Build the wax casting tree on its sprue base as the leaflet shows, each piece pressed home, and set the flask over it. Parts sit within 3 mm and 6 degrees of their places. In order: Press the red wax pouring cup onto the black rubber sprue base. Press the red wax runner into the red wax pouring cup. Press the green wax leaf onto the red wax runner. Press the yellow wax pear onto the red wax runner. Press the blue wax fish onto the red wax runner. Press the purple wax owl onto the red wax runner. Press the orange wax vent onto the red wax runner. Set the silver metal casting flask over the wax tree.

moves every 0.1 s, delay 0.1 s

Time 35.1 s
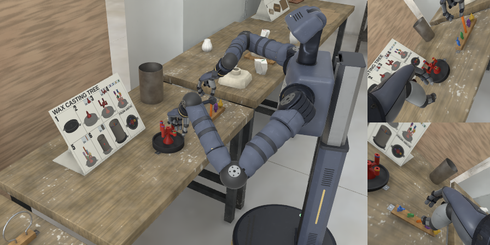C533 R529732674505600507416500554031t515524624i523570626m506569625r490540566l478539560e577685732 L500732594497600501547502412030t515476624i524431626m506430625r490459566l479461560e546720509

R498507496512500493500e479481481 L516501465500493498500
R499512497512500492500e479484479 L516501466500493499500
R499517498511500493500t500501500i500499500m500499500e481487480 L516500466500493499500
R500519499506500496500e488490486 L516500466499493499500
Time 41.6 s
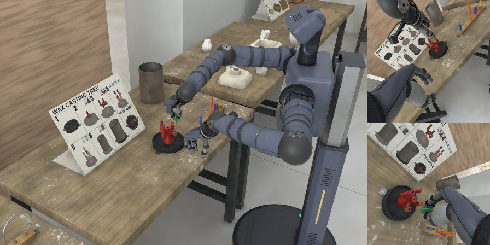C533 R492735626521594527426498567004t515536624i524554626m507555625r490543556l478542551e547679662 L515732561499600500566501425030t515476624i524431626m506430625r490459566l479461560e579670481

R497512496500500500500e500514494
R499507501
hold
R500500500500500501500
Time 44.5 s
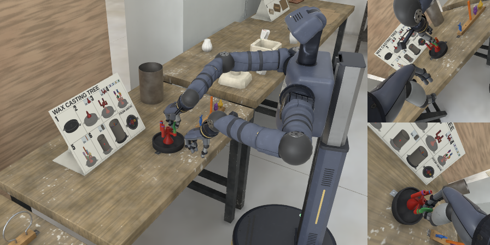C533 R491744626514596524420497559003t515536624i524554626m507555625r490543556l478542551e546688669 L515732561499600500566501425030t515476624i524431626m506430625r490459566l479461560e579670481

R500503500
R500504500
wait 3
R500502500
R500500500
R500499500
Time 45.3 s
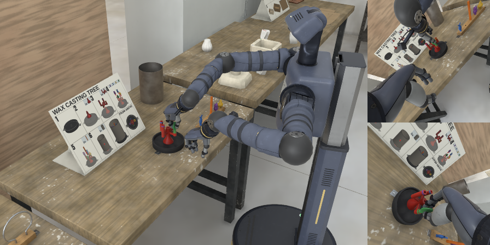C533 R491744626514596524420497559004t515536624i524554626m507555625r490543556l478542551e546688668 L515732561499600500566501425030t515476624i524431626m506430625r490459566l479461560e579670481

R500499500
hold
hold
R500499500
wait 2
Rt502511497i499493498m499495498
R500500500t500501500i500499500m500499500
Rt500499500i500501500m500501500
Rt500498500i500503500m500503500
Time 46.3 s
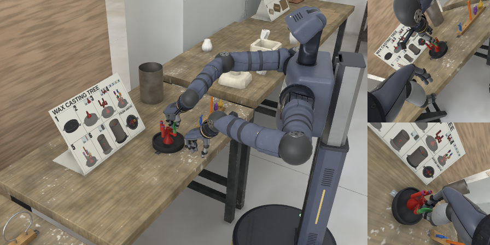C533 R491743626514596524420497559006t515534625i524555627m507556626r490543556l478542551e546688668 L515732561499600500566501425030t515476624i524431626m506430625r490459566l479461560e579670481

Rt500497499i500505499m500504499
Rt500493499i499511499m500509499r500499502l500499501
Rt500490500i499511499m500510500r500500504l501497503
Rt500495501r500499504l500499504
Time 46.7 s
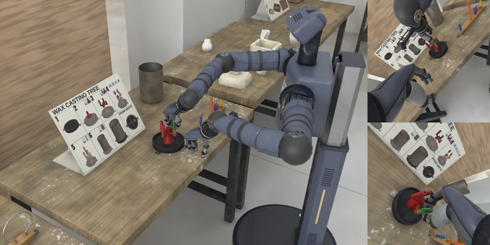C533 R491744626514596524420497559022t515528624i524565626m507564625r490542558l478541552e546688668 L515732561499600500566501425030t515476624i524431626m506430625r490459566l479461560e579670481

Ri500503500r500497504l501498504
R500498500t500501500m499501500r500498504l501499506
R500493501r500498504
R500485501r500500502l500500503
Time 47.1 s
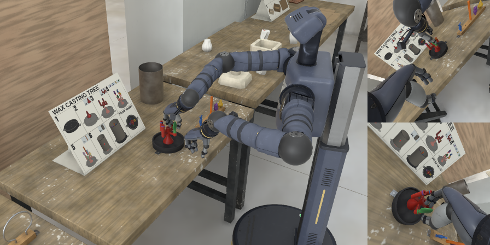C533 R491742626514596524420497559027t515526624i523568626m506568625r490540563l479539558e546687669 L515732561500600500566501425030t515476624i524431626m506430625r490459566l479461560e579670481

R500477500r500500502
R503474505r500500502
R509479516r500500502
R513486526t500499500m500501500
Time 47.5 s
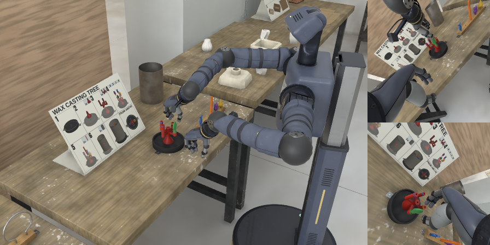C533 R493733629513596524420497559027t515526624i523568626m506568625r490540566l479539559e547681673 L515732561500600500566501425030t515476624i524431626m506430625r490459566l479461560e579670481

R515494532499500501500
R516498535497499502500t500498500i500501500m500502500e509487544
R518500536496499501500t500499500e512479544
R519499536497499501500t500498500i500502500m500502500
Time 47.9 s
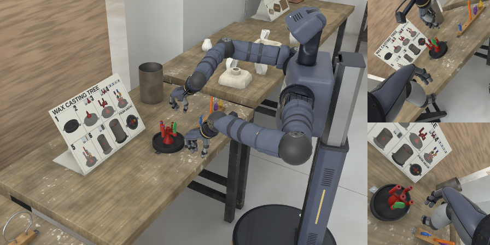C533 R500731644511597520419497559030t515524624i524569626m506569625r490540566l479539559e550675692 L515732561500600500566501425030t515476624i524431626m506430625r490459566l479461560e579669481

R518499536497499501500e517486540
R517500536496499501500t500498500i500502500m500502500e520484538
R517499535496500501500m500501500
R518499535497499501500t500498500i500502500m500502500
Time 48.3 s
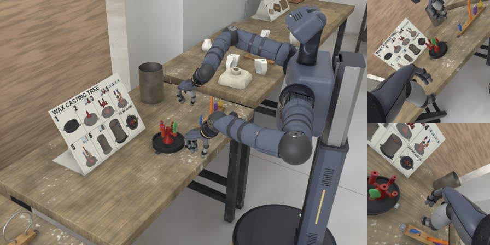C533 R507731659508599515418498558033t515523624i524571626m506571625r490540566l479539559e559670710 L515732561500600500566501425030t515476624i524431626m506430625r490459566l479461560e579669481

R517499535497499502500m500501500
R517499534496499502500t500498500i500502500m500502500
R518500533497499501500
R520502532497499501500t500498500i500502500m500502500
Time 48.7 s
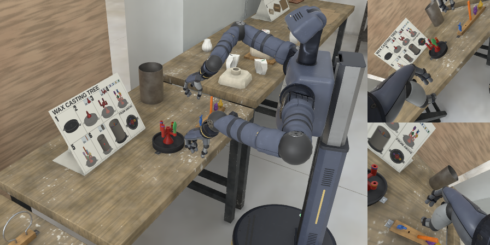C533 R515731674505599510417499556037t515521624i524573626m506573625r490540566l479539559e572670726 L515732561500600500566501425030t515476624i524431626m506430625r490459566l479461560e579669481

R522502531496499502500
R524502531497499502500t500498500i500502500m500502500
R525503531497499501500m500501500
R525504531497499501500t501498500i500502500m500502500
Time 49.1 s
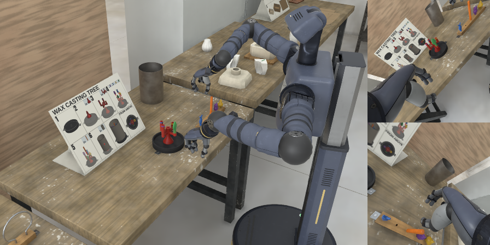C533 R525732688502600505416499555041t514519624i524575626m506575625r490540566l479539559e589673740 L515732561500600500566501425030t515476624i524431626m506430625r490459566l479461560e579669481

R525504532497499501500m500501500
R525505530497500501500m500501500
R527508526498500501500t500499500
R528513520
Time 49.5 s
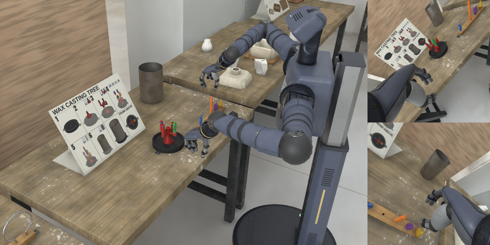C533 R538735702500600500416500554043t515518624i524576626m506576625r490540566l479539559e610678748 L515732561500600500566501425030t515476624i524431626m506430625r490459566l479461560e579669481

R529518512499500500500
R527521506
R520523504500500500500
R513523503
